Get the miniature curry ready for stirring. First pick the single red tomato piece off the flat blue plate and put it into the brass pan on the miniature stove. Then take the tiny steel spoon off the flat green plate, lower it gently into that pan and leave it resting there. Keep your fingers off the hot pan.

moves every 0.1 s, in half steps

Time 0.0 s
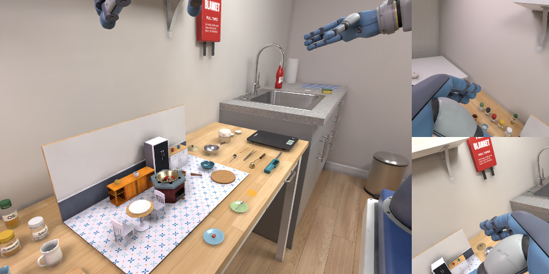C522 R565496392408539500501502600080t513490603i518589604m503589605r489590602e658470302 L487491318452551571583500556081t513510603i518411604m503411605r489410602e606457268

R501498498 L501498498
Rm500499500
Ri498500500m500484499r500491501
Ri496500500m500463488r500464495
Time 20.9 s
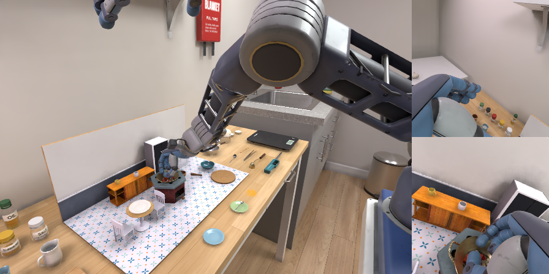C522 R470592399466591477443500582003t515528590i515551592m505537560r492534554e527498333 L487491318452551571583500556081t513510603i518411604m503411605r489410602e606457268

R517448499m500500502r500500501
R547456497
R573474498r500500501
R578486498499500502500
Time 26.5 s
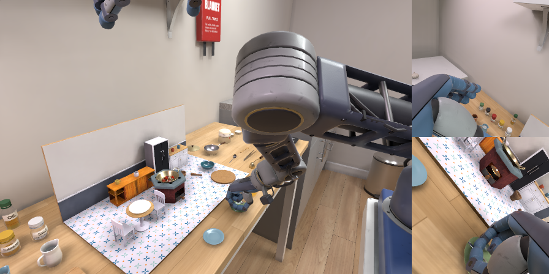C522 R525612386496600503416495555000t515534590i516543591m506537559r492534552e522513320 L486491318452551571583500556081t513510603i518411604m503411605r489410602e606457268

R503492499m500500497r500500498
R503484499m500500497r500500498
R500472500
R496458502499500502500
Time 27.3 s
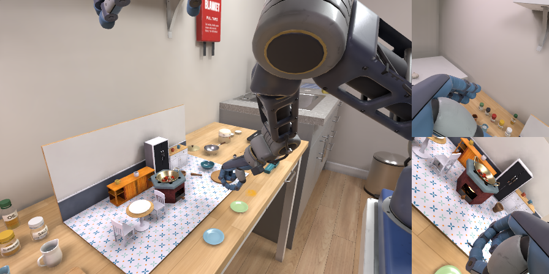C522 R517596390489599494420495560000t515534590i516543592m506537555r492535549e530493325 L487491318452551571583500556081t513510603i518411604m503411605r489410602e606457268

R429444542482514512500
R424452543482514512500
R420462546481512514500
R420470546481512514500
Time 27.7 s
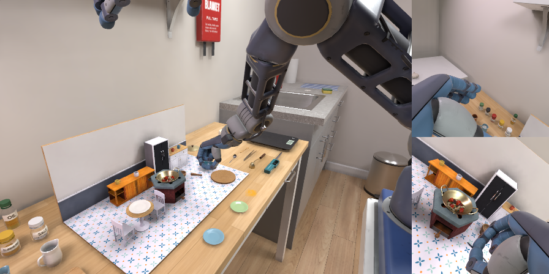C522 R499585400479596482427497568000t515534590i516543592m506537555r492535548e535485336 L487491318452551571583500556081t513510603i518411604m503411605r489410602e606457268

R428482541483512511500
R439490534487510508500
R458496525490506508500
R474498514494504506500
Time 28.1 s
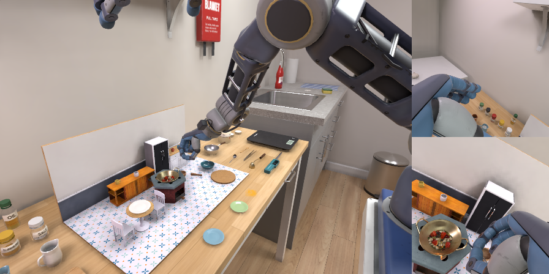C522 R485583407471592473432500574000t515534590i516543592m506537555r492535548e535487344 L487491318452551571583500556081t513510603i518411604m503411605r489410602e606457268

R490498505
hold
hold
R493498493504500498500
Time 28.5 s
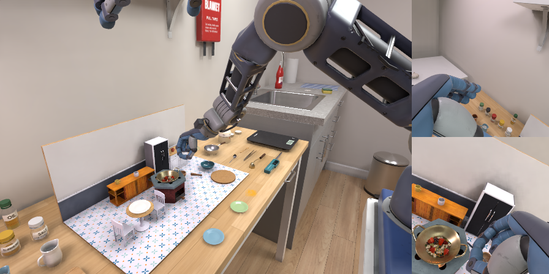C522 R484583408470591473433500574000t515534590i516543592m506537555r492535548e534487345 L487491318452551571583500556081t513510603i518411604m503411605r489410602e606457268

R481500485506500494500
R468504476509500489500
R458506470514500485500
R453510469515500484500
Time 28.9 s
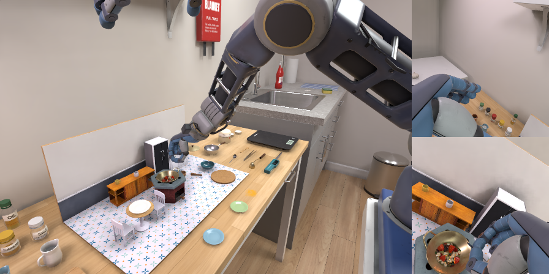C522 R477584404477595479433500574000t515534590i516543592m506537555r492535548e533489339 L487491318452551571583500556081t513510603i518411604m503411605r489410602e606457268

R456516472514502485500
R473526480510502492500
R486532488504500498500
R497526498
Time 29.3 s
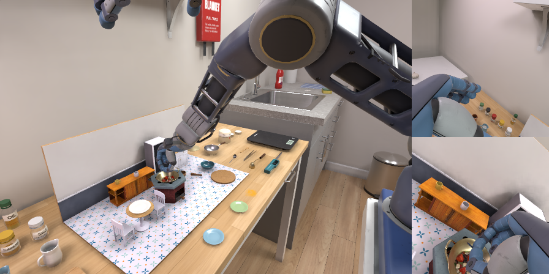C522 R470590400484598487433499575000t515534590i516543592m506537555r492535548e529494334 L487491318452551571583500556081t513510603i518411604m503411605r489410602e606457268

R501516498
R501512498
R501512498
R503506499500500500500
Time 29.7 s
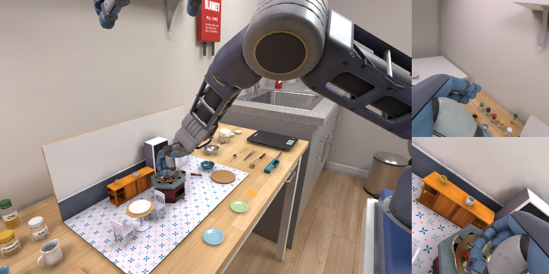C522 R470594399484598487433499575000t515534590i516543592m506537555r492535548e528497334 L487491318452551571583500556081t513510603i518411604m503411605r489410602e606457268

R503500499
hold
hold
hold
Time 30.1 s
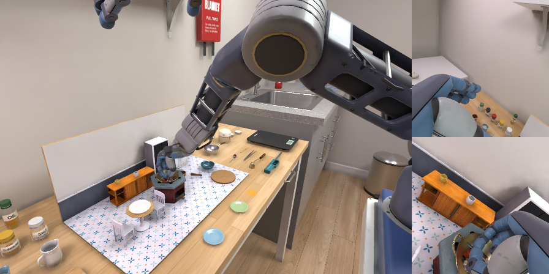C522 R470594399484598487433499575000t515534590i516543592m506537555r492535548e527497334 L487491318452551571583500556081t513510603i518411604m503411605r489410602e606457268

Rt500502499i500498499
Rt500501500i500499500
Rt500498500i500502500
Rt500496500i500505500
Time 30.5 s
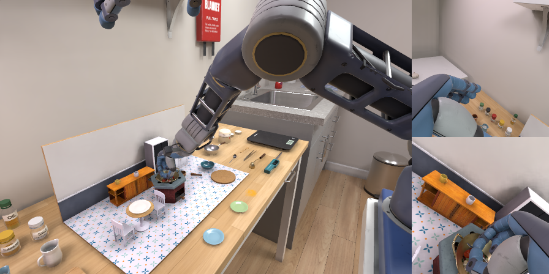C522 R470594399484598486433499575000t514533590i516544592m506537555r492535548e527497334 L487491318452551571583500556081t513510603i518411604m503411605r489410602e606457268

Rt500495500i499508500m500500504r500499503
Rt500496500i499506500m500500505r500499505
Rm500500505r500499505
Rm500500504r500499504
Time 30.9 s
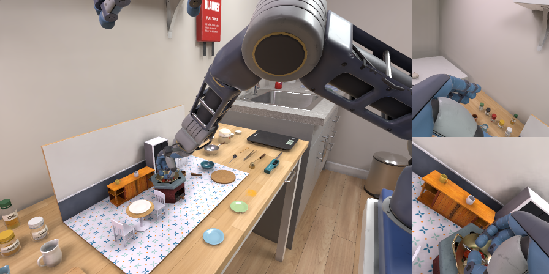C522 R470594399484598486433499575002t514529590i515551592m506537559r492534553e527497334 L487491318452551571583500556081t513510603i518411604m503411605r489410602e606457268

Rt500499500
Rr500500502
hold
hold
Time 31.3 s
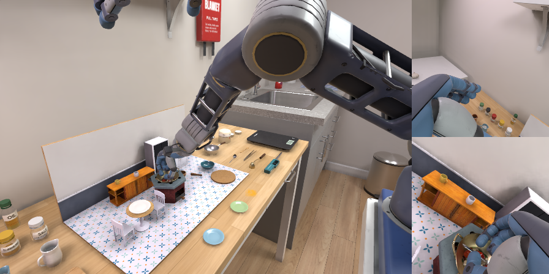C522 R470594399484598486433499575003t514528590i515551592m506537562r492534555e527497334 L487491318452551571583500556081t513510603i518411604m503411605r489410602e606457268

R501486498t500491500i499509499
R501472498t498481503i497521502
R503450499t499481509i497527512
R507432500t499478512i498527512
